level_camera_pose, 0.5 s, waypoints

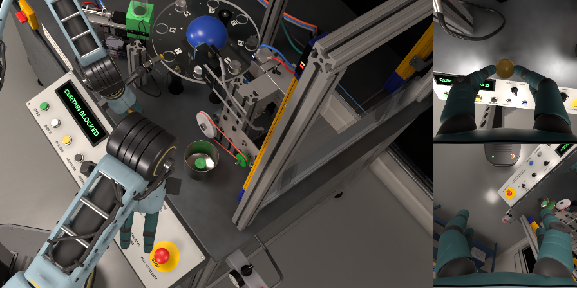R -29 745 259, 0 100 0, 14 0 99, 112, tips 19 -66 131, 19 66 131, -19 66 131, -19 -66 131. L -108 1082 640, 18 97 17, 69 0 -72, 26, tips 19 21 131, 19 -21 131, -19 -53 132, -19 53 132. Camera 1166, 11 89 45, 99 -12 0
R493686315500600500514500599112t500500500i500500500m500500500r500500500 L473771410518597517569500428026t500500500i500500500m500500500r500500500

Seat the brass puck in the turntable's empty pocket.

L473754412519597515564500423011t500490498i500518494
